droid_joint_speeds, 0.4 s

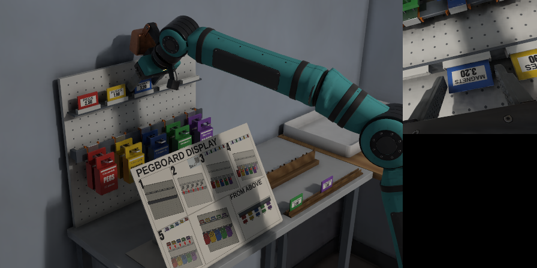R joints -27 13 64 -15 59 21, 852 350 1205, 70 10 -71, -15 99 0, 70. Camera -416 1041 1672, 75 -53 -40, -57 -82 0

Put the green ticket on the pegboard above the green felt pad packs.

[0.00, -0.29, 0.31, 0.00, -0.03, 0.00, 0.36]
